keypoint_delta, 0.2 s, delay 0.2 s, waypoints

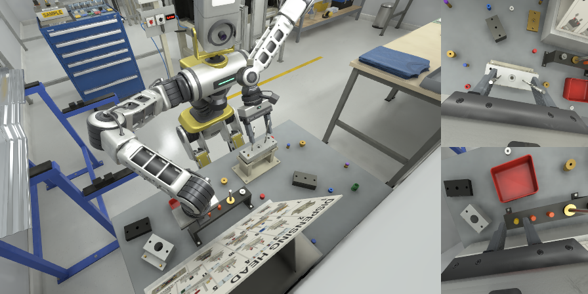R -100 589 272, -15 97 21, 82 0 57, 36. L 120 530 549, 24 91 -35, -83 0 -56, 72. Base. Camera 714, -3 73 68, 100 5 0

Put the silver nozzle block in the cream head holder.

R499500500502500500502500500 L499502500507500506491499494 B500500500
